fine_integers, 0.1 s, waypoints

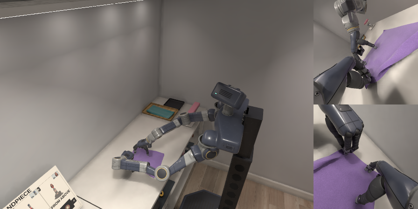R 581 118 15, 1 0 -100, 98 21 1, 84, tips 15 -3 125, 24 96 125, 6 96 125, -10 40 66, -21 39 60. L 613 240 25, 24 -34 -91, 9 94 -33, 0, tips 16 -39 125, 24 -51 126, 6 -49 126, -10 -43 56, -22 -42 51. Base. Camera -29 1184 1179, 36 -78 -51, -90 -43 2
58052,11840,1456,19741,24350,174,8446,1485,-327,12459,2372,9610,12545,630,9630,12532,-970,4043,6623,-2135,3926,5991,61264,23979,2455,647,28383,-5006,0,1636,-3904,12493,2375,-5097,12553,609,-4916,12595,-1003,-4334,5569,-2181,-4187,5097,0,0,0

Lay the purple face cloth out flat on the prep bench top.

58076,11837,1421,19737,24341,190,8392,1497,-319,12471,2369,9627,12542,624,9675,12520,-1022,4027,6546,-2122,3929,6000,61311,24113,2389,569,28419,-4955,0,1613,-5145,12080,2232,-4586,12361,553,-4308,12282,-1016,-4362,5544,-2116,-4104,5126,6,-26,-3
